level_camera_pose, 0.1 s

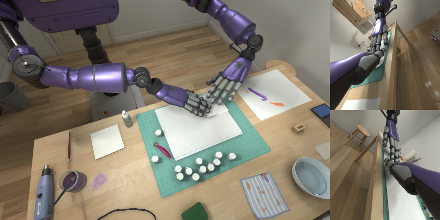R 89 794 491, 16 97 -20, 99 -16 2, 52, tips 97 182 130, 47 252 169, 7 268 178, -31 254 171, -69 210 155. L 395 789 647, -7 97 -23, 69 21 70, 51, tips 98 -182 130, 47 -251 169, 8 -269 178, -31 -253 171, -69 -214 149. Camera 1507, 1 84 53, 100 -1 0
R522698373516597480599484502052t500500500i500500500m500500500r500500500l500500500 L599697412493597477569521570051t500500500i500500500m500500500r500500500l500500500

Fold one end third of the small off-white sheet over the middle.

R522699373515597480599486502050i500498503m500499501l499504494 L598701411493597477569522569052i501499500
